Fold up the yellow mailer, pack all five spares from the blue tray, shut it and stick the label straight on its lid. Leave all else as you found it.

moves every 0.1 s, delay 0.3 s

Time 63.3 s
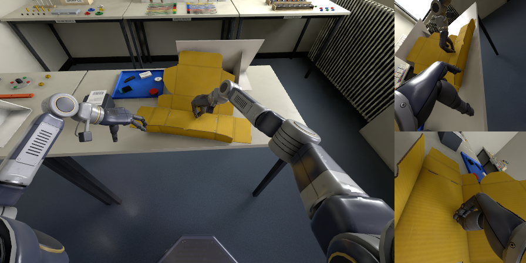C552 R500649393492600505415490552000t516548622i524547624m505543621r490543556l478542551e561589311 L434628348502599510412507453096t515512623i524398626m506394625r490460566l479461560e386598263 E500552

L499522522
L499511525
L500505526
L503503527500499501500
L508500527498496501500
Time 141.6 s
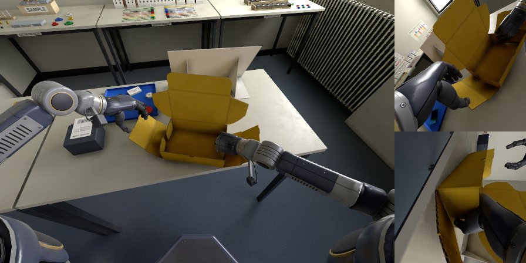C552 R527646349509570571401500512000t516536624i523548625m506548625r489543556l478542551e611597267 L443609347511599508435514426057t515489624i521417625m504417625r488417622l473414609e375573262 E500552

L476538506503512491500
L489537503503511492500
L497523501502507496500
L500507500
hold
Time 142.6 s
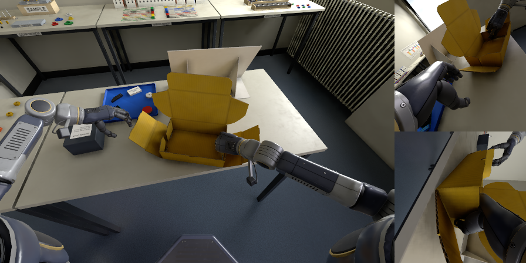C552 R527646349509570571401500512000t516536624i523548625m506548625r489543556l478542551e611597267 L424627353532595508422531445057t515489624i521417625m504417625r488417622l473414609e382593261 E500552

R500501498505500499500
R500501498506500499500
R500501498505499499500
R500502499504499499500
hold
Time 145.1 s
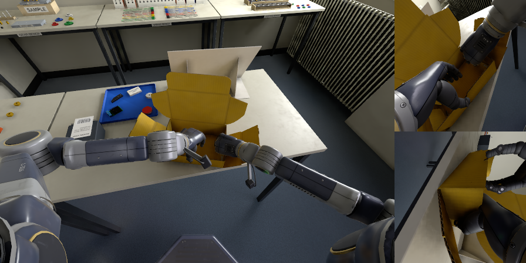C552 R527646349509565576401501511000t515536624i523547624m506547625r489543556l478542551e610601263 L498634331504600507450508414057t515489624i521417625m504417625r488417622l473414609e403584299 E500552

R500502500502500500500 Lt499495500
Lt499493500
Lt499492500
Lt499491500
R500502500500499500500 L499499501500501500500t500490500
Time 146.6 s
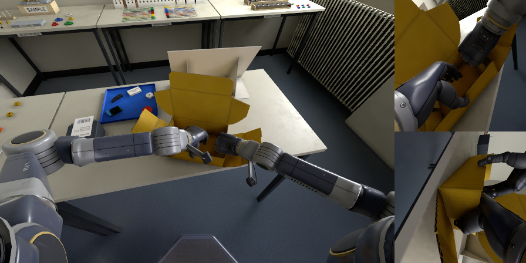C552 R527647349509568572401501511000t516536624i523548625m507547625r489543556l478542551e611598266 L500635335504600507447508416056t514488624i521417625m504417625r488417622l473414609e405585300 E500552

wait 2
R499500498502500500500 L500499500
R499500498504500500500t503534483i493478487m498489493 L500499501500502500500
R499500498504500499500 L500499502
R499500498504499499500 L499499502501502500500
R499501498 Lt500496499
L499499501
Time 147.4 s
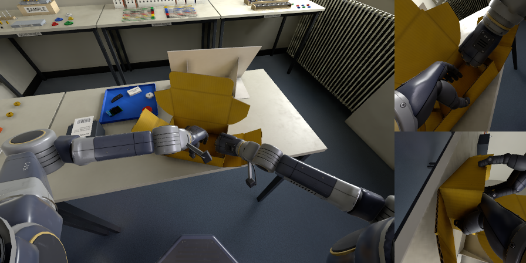C552 R527646349509566574401500512000t516536624i523548625m507547625r489543556l478542551e610601264 L500636336504600507446508416056t515489625i521417625m504417625r488417622l473414609e405584300 E500552

hold
hold
L492488494500501499500t498495500
L484475488500502499500e482481493
R500502498 L476465489t498497500
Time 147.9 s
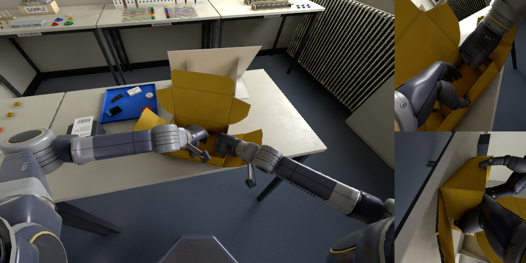C552 R527646349509565575401501512000t516536624i523548625m506547625r489543556l478542551e610601263 L500636336504600507444508418057t517490624i521417625m504417625r488417622l473414609e404584300 E500552

L470461494500501500500t500502500
R501502499501500500500 L463467503500502500500t500504500
L456476512500504500500
L451483519500506499500
L447488523500506498500e474486461
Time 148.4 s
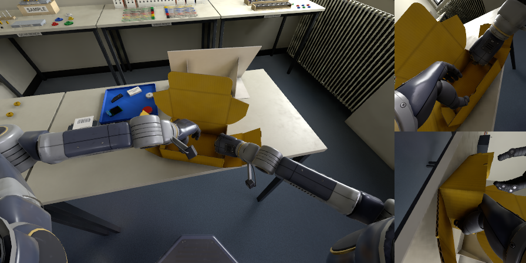C552 R527646349509565576401500511000t516536624i523548625m506547625r489543556l478542551e610601263 L490622333505600508443509419053t515485624i521417625m504417625r488417622l473414609e394575294 E500552

L446490524500506498500e480492465
L447490525501506499500e487500473
L447490525501507499500e493508481
L448492524501507498500e497514487
L450498521501508497500e500519492
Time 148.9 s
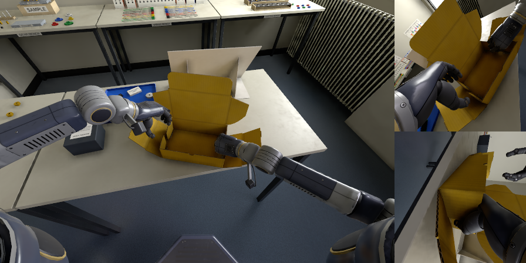C552 R527646349509565575401500511000t516536624i523548625m506547625r489543556l478542551e610601263 L463613344508599507435511425056t515489624i521417625m504417625r488417622l473414609e379566274 E500552

L454508518501509495500e504524498
L460521515501511492500e508531502
Rt503533484i493477486 L467533512502512490500e513535507
L480539507502512491500e515532510
L492538503502510493500e515525511
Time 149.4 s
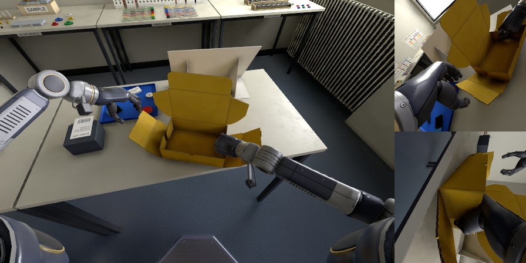C552 R527646349509565575401500511000t516536624i523548625m506547625r489543556l478542551e610601263 L438610356514599507427515433056t515489624i521417625m504417625r488417622l473414609e377575267 E500552

L499523501502506496500e509513506
L501507500e503503503
hold
hold
hold
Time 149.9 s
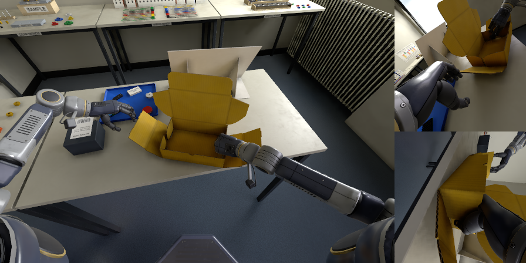C552 R527646349509565575401500511000t516536624i523547624m506547625r489543556l478542551e610601263 L426629360532595506419531450056t515489624i521417625m504417625r488417622l473414609e384589271 E500552

hold
hold
L501500499
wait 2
L501499499
hold
L507500496501502500500
L519501492504505499500
L527499491506508499500
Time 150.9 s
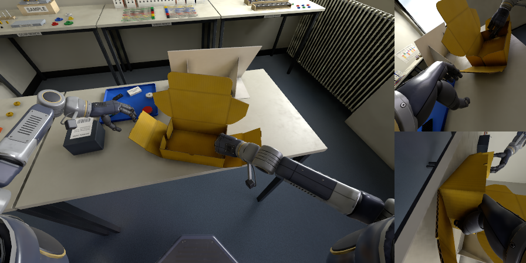C552 R527646349509565575401500511000t516536624i523547624m506547625r489543556l478542551e610601263 L427629361532595506419530450056t515489624i521417625m504417625r488417622l473414609e384589271 E500552

L528493493506511500500
L528488495506513502500e503496511
L529485497507514504500e503490516
Rm499490494 L530487498507515505500i500499500e505490519
L531489499507515506500e507490521
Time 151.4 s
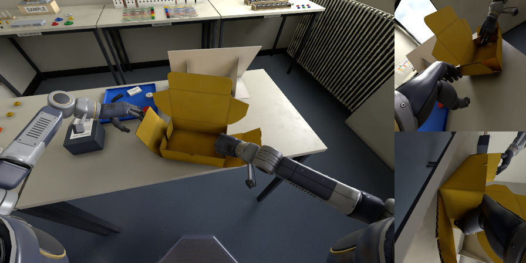C552 R527646349509565575401500511000t516536624i523547624m506547625r489543556l478542551e610601263 L438627358533594509413534465056t515489624i521418625m504417625r488417622l473414609e386592271 E500552

L531493499506514506500m500499500e508490522
R502502500t503533484m501488493 L532496498505514507500
L533500497505513507500
L534503497505512507500
L532509496504510508500m499499500e514493521
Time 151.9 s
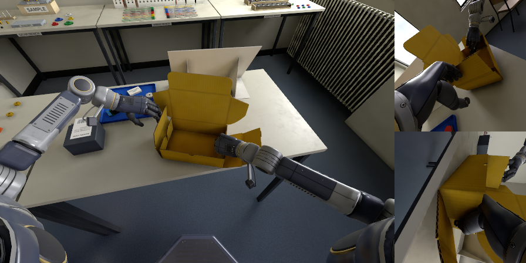C552 R527646349509565575401500511000t515536624i523547624m503547625r489543556l478542551e610601263 L454622357526596513404527494057t515489624i521417625m504418625r488417622l473414609e388587280 E500552

L529515496503508510500e514492520
L523520497502506510500m500500499e513495516
L515524498502503510500i501494500m501500500e511498512
L508525498502501508500e508501507
L503523497501500505500i501496500
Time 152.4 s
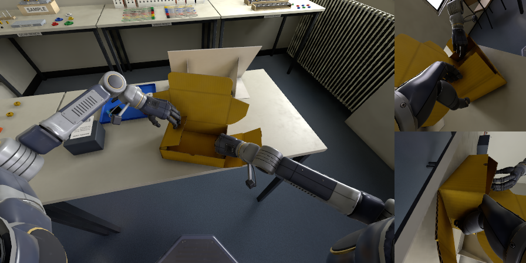C552 R527646349509565575401500511000t515536624i523547624m505547625r489543556l478542551e610601263 L470627356513598516402510515055t515489624i521420625m503417625r488417622l473414609e395583292 E500552

L499517498
hold
L499502499i500502500m499500500
R501502500
Li499503500
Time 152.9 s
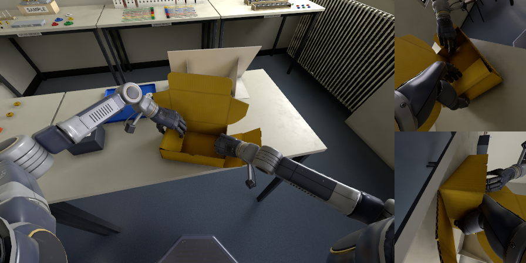C552 R527646349509565575401500511000t515536624i523547624m505547625r489543556l478542551e610601263 L473638356503598517401500517058t515489624i522414625m504417625r488417622l473414609e399584295 E500552

Lt500498500i499501500r500502500l500501500
L498503499505500500500t500490500r500510500l500509500
L496507499512500498500t501493500i500504500m500502500r500505500l500505500
L495510498517499497500t501494500r500502500
L495510498517499497500t501496500i500507500m501504500r500501500l500501500e487515475
L497507499512500498500t500496500l500502500
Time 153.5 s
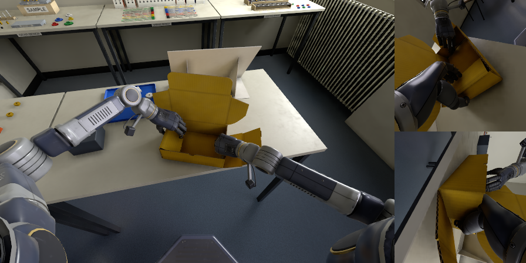C552 R527646349509565575401500511000t515536624i523547624m505547625r489543556l478542551e610601263 L472639355504597522401500517053t515484624i521415625m504417625r488422622l473420610e397585293 E500552

Lt500496500i500506500m500504500r500503500l500503500
Lt500496500i500506500m500504500r500503500l500503500
Rt502533484i493477485m500489493 Lr500503500l500503500
Lt500496499i500506500m500503500r500503500l500503500
L499500500501500500500t500495499i500506500m500503500r500503500l500503500
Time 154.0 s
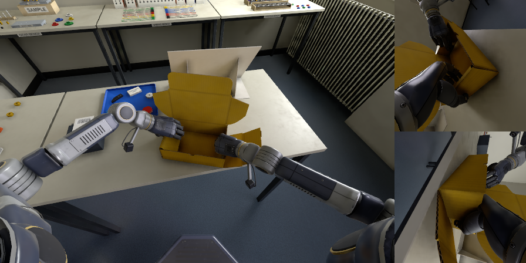C552 R527647349509565575401500511000t515536624i523547624m505547625r489543556l478542551e610601263 L471643356507591542401500517043t515479624i521420625m504421625r488424622l472422609e393592284 E500552

L498502501506500500500t500493499i499507500
Rm499490494 L496504502513500498500t500492499i499508499m500503499r500502500l500502500
L494506502516500497500t500491499i499508499m500503500r500502500l500502500
L494506503517500497500t500492498i500509498m500504499r500503500l500503500
Ri493477486m498493496 L496504502512500499500t500493499i500509499m500504500r500503500l500503500
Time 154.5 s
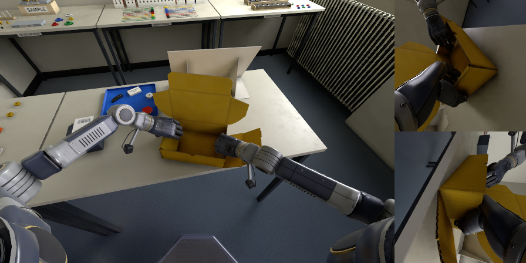C552 R527647349509565575401500512000t515535624i523547624m506547625r489543556l478542551e610601263 L470643356508588547401500517035t516475624i521424626m504426625r488429622l472427609e392593282 E500552

Lt500493498i500509498m500504499r500503500l500503500
Lt500493499i500509499m500503500l500503500
Rm498491495 Lt500492497i500510498m500504499r500503500l500503500
Lt500490497i499511498
Rm499490494 L499501501500500499500t501489497i499512498m500505499l500502500
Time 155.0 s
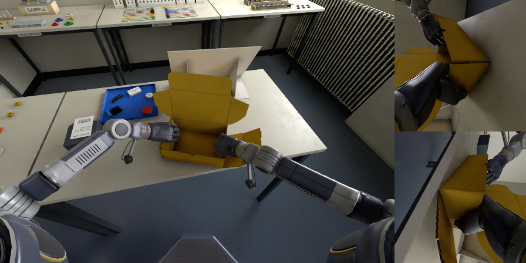C552 R527647349509565575401500512000t515535624i523547624m507547625r489543556l478542551e610602263 L469645358511576564401499517022t516467623i521429625m504431624r488433622l472431609e391601272 E500552

Rm501488492 L498502502501501497500t501488496i499513497
L498503502502502497500r500501500
Rm499490494 L498503502502502498500t501490497i500510498
L498503502501502499500t501492498i500509498m500503499
L498504501t500494498i500508498
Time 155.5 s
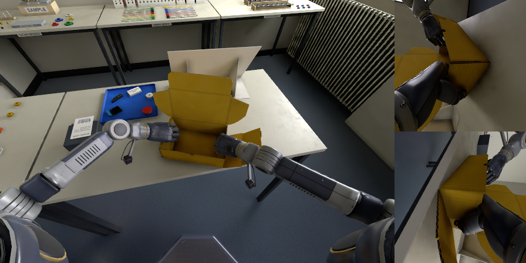C552 R527647349509565575401500512000t515535624i523547624m506547625r489543556l478542551e610602263 L469645358513575564402502518020t516466623i521430625m504433625r488436622l472434609e392602271 E500552

Rm498492496 L499504501499500500500t500495499
Lm500502499
Lt501496499
Rm500489493 Li500507499
hold
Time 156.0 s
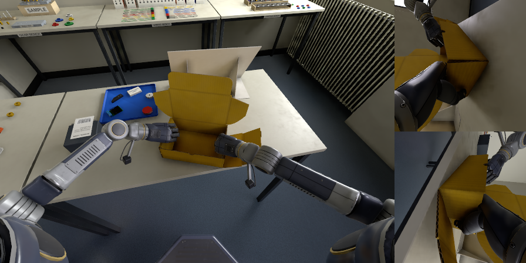C552 R527647349509565575401500512000t515535624i523547624m506547625r489543556l478542551e609602264 L468645359517574565402504521020t515467623i521431625m504433625r488436622l472434609e392604270 E500552

hold
Rm499491494 L498501501t501494499i500508499e498497502
L498498500e497496502
Rm498492496 L499497500i500509498e497496502
Rm498494497 L499496500t500493498i499510498m500504499r500501500l500501500
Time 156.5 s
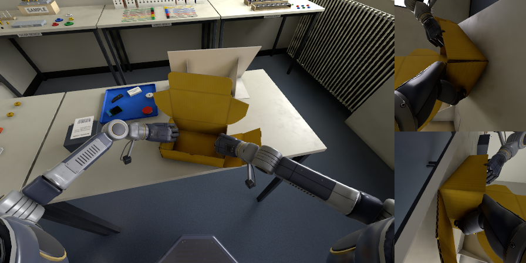C552 R527647349509565575401500512000t515535624i523547624m506547625r489543556l478542551e610602264 L469645359517574565402504521020t515467623i521431625m504433624r488436622l472434609e393604270 E500552

Rm498492496 L499496499r500502500l500502500
Rm500489493 L499497499t500492498
Rm499490494
Lr500502499
Rm499492496 Li500510498
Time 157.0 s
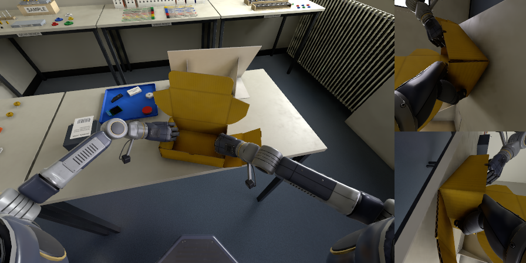C552 R527646349509565575401500512000t515535624i523547624m505547625r489543556l478542551e610602263 L468643358517574565402504521019t516467623i521431625m504434624r488437622l472435609e391602270 E500552

Rm498494497
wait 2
Rm498493496 L502500499495499502500t500496499i500505499m500502500r500501500
L505501498490498504500t500499500i499500500m500499500r500499500
L507501498488498504500t500501500i500498500m500498500r500498500l500498500
L509501496488499504500t500501500i500496500m500496500r500496500l500497500
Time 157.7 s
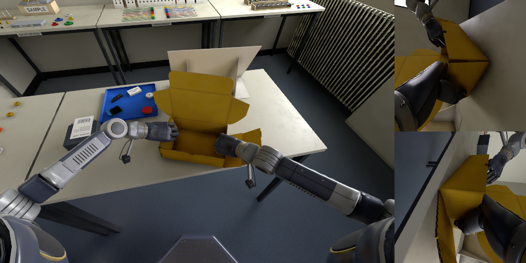C552 R527646349509565575401500512000t515535624i523547624m507547625r489543556l478542551e610602263 L468643358516575564402504520019t516467623i521432626m504434624r488438621l472436609e391602270 E500552

L507502495487499504500t500501499i501496500m500495500r500495500l500495500
L505503495485500504500t501503499i500496500m500495500r500492500l500491500
Rt503533484m498492495 L503504495484500503500t502503499r500493500e508486522
L502504495483500503500t502502500m500499501
L500504496483500503500i500501499
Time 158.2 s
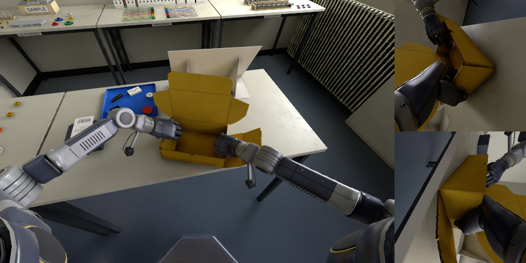C552 R527646349509565575401500512000t515535624i523547624m507547625r489543556l478542551e610602263 L471645357508588546401500517032t514476624i521427626m504430624r488433621l472432609e392595281 E500552

L500503496485500502500t501498500m500499500r500502500l501502500
L500502497491500501500t501493499i500504499m501500499r500504500l501504500
Lt501488498i500505499m501502499
Lt501483497i500507499m500504499
Lt502482496i500508499
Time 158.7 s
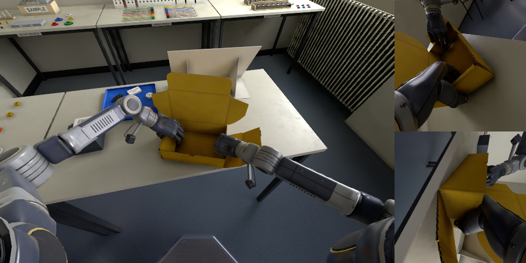C552 R527646349509565575401500512000t515535624i523547624m507547625r489543556l478542551e610602263 L471647354503598519402500517039t515480624i521425625m504427625r488429621l472427609e397589291 E500552

Lt501485497m500502500
L501499499500500500500t501483496i500508499m500503500r500501500
L500498500t502474491i500514497m500505499
L499498500t503470487i499516495m500506498
L498499500t503468486i499520494m500510497r500502500l500502500
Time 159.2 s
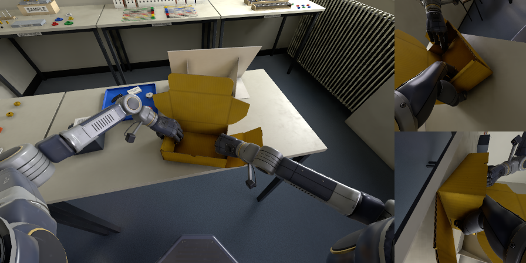C552 R527646349509565575401500512000t515535624i523547624m507547625r489543556l478542551e610602263 L470648353503598517401500517026t515472623i521431625m504430624r488432621l473430609e398589292 E500552

L497499500i499521494r500503500l500504500
L497499500t503471487m501510497r500504500l500504500
L497499500t503471487i499520494m501510497r500504500l500504500
Lr500504500l500504500
Lt502478490i500514495m500506499r500503500l500504500
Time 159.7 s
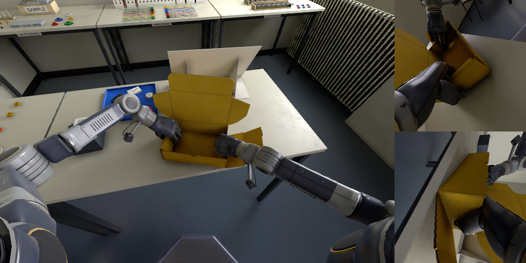C552 R527646349509565576401500512000t515535624i523547624m507547625r489543556l478542551e610602262 L469647354503598517401500517017t515466622i521434624m504434624r488434621l473431610e398589291 E500552

Li500516495m500507499r500503500l500503500
Lt503477489i500516494m500507498l500502500
Lt503476488i499517493m500508497r500503500l500503500
L500499500t503475488i499517493m500509497r500504500
Lr500505498
Lr501506498
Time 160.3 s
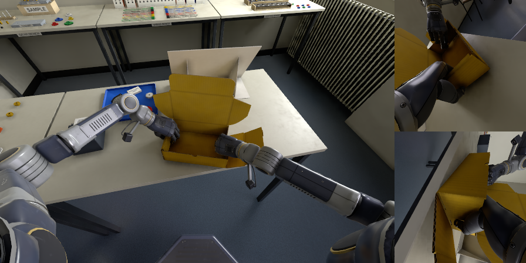C552 R527647349509565576401500512000t515535624i523547624m506547625r489543556l478542551e610602262 L468647354503598517401500517004t515459621i521440624m504440623r488439622l473438610e397589291 E500552

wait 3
L499499500
Lt502474487m501509495r500505498
hold
hold
L500500498507499499500t501477489i499515494m500508496
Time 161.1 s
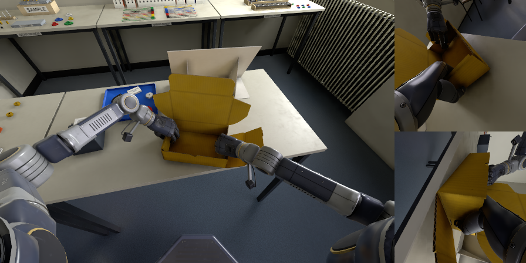C552 R527647349509565576401500512000t515535624i523547624m507547625r489543556l478542551e610602262 L468647354503598517402500517004t515459622i521441624m504441624r488441622l473440610e397589291 E500552

L500500498513499497500t500481492i499512496m500507497e488507482
L500499497515498496500t500484494i499510497r501504498
L500499498515498497500t500486495i499509497m500506497
L500499499515499497500t500487495i499507497
L500500501515500496500t500488495i500506498r500503499
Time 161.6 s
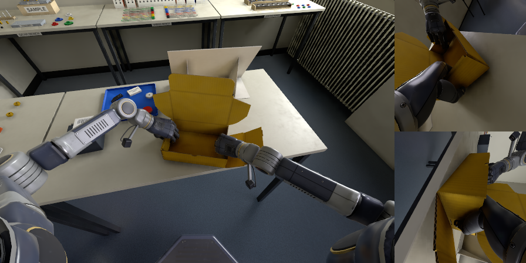C552 R527647349509565576401500512000t515535624i523547624m507547625r489543556l478542551e610602262 L468647354505595529401500516004t515460622i521441624m504441624r487441622l473440610e395590287 E500552

L500501502515500496500m500505497l500502499
L499501503514501496500t500489496i500505499
L499502503511501496500i500504499e501513485
L500503503508500497500i499505499l501501500
L500504502507500499500t498488496
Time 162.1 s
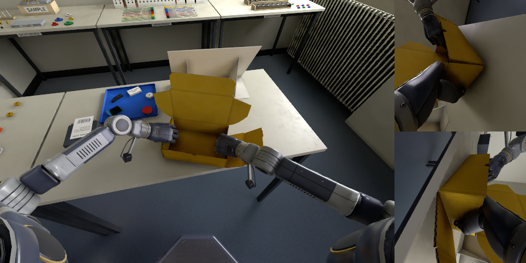C552 R527647349509565576401500512000t515535624i523547624m506547625r489543556l478542551e610602262 L468647355511583554401502516005t515461623i521442624m504441623r488441622l472440609e391598275 E500552

L499507502506500499500t496488496i499504499
L499509502506500499500l499501500
L499511502506501499500t500485495i500506498m500502501
L499511502
Ll500502499
